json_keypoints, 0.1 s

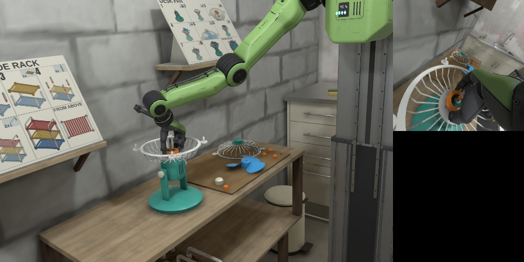R 423 -496 204, 5 -15 -99, -99 -13 -3, 48, tips 16 14 124, 24 78 126, 6 77 125, -10 43 56. Base. Camera 1187 446 613, -66 -70 -27, -71 70 -7
{"arm": {"points": [416.4, -478.6, 322.0, 456.5, -491.9, 204.6, 388.7, -500.6, 202.4], "thumb": [15.6, 14.1, 124.3], "index": [24.1, 77.6, 125.6], "middle": [5.6, 77.3, 124.9], "ring": [-10.0, 42.6, 55.8]}, "base": [0.0, 0.0, 0.000]}

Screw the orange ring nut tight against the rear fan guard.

{"arm": {"points": [416.5, -478.9, 322.8, 449.2, -493.3, 205.2, 396.0, -499.7, 203.4], "thumb": [15.6, 23.1, 123.3], "index": [23.1, 72.7, 124.5], "middle": [5.6, 73.3, 123.9], "ring": [-9.9, 42.6, 55.7]}}
